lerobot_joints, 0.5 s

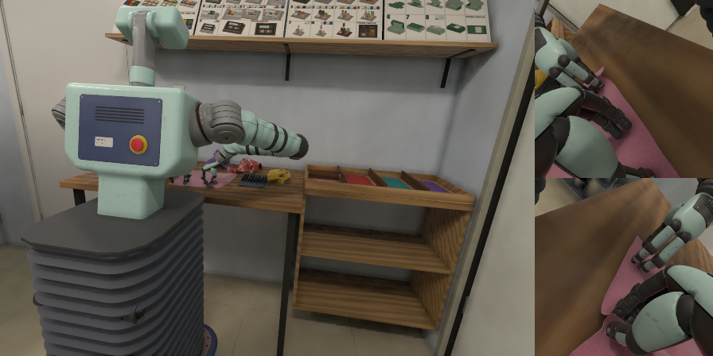R joints 64 58 -65 121 96 -58 -2, 397 -72 811, 0 0 -100, 4 100 0, 0, tips 13 36 103, 18 46 104, 3 47 103. L joints 59 55 -59 122 95 -65 1, 387 65 813, 0 0 -100, -3 100 0, 43, tips 13 -12 104, 18 -68 105, 3 -67 105. Torso joints 187. Base. Camera -650 -471 1158, 95 13 -27, 15 -99 6
{"right_j1.pos": 63.6, "right_j2.pos": 58.3, "right_j3.pos": -65.1, "right_j4.pos": 120.5, "right_j5.pos": 96.1, "right_j6.pos": -58.2, "right_j7.pos": -2.4, "right_grip.pos": 0, "right_thumb_x.pos": 13.4, "right_thumb_y.pos": 36.1, "right_thumb_z.pos": 102.6, "right_index_x.pos": 17.5, "right_index_y.pos": 46.4, "right_index_z.pos": 104.0, "right_middle_x.pos": 3.3, "right_middle_y.pos": 47.4, "right_middle_z.pos": 103.5, "left_j1.pos": 58.8, "left_j2.pos": 55.3, "left_j3.pos": -59.3, "left_j4.pos": 122.1, "left_j5.pos": 94.7, "left_j6.pos": -64.9, "left_j7.pos": 1.4, "left_grip.pos": 54, "left_thumb_x.pos": 12.7, "left_thumb_y.pos": -11.5, "left_thumb_z.pos": 104.4, "left_index_x.pos": 17.8, "left_index_y.pos": -67.5, "left_index_z.pos": 105.1, "left_middle_x.pos": 3.5, "left_middle_y.pos": -67.5, "left_middle_z.pos": 105.0, "t1.pos": 187.4, "forward.pos": 0.0, "left.pos": 0.0, "turn_left.pos": 0.0}

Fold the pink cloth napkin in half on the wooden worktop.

{"right_j1.pos": 64.0, "right_j2.pos": 57.4, "right_j3.pos": -65.4, "right_j4.pos": 120.1, "right_j5.pos": 95.6, "right_j6.pos": -58.4, "right_j7.pos": -1.6, "right_grip.pos": 0, "right_thumb_x.pos": 14.0, "right_thumb_y.pos": 45.4, "right_thumb_z.pos": 98.8, "right_index_x.pos": 17.5, "right_index_y.pos": 40.2, "right_index_z.pos": 101.9, "right_middle_x.pos": 3.4, "right_middle_y.pos": 45.9, "right_middle_z.pos": 102.8, "left_j1.pos": 58.5, "left_j2.pos": 55.1, "left_j3.pos": -59.5, "left_j4.pos": 121.8, "left_j5.pos": 94.4, "left_j6.pos": -64.7, "left_j7.pos": 1.1, "left_grip.pos": 55, "left_thumb_x.pos": 12.7, "left_thumb_y.pos": -10.5, "left_thumb_z.pos": 104.4, "left_index_x.pos": 17.8, "left_index_y.pos": -67.4, "left_index_z.pos": 106.0, "left_middle_x.pos": 3.5, "left_middle_y.pos": -68.1, "left_middle_z.pos": 105.0, "t1.pos": 187.2, "forward.pos": 0.1, "left.pos": 0.0, "turn_left.pos": 0.0}
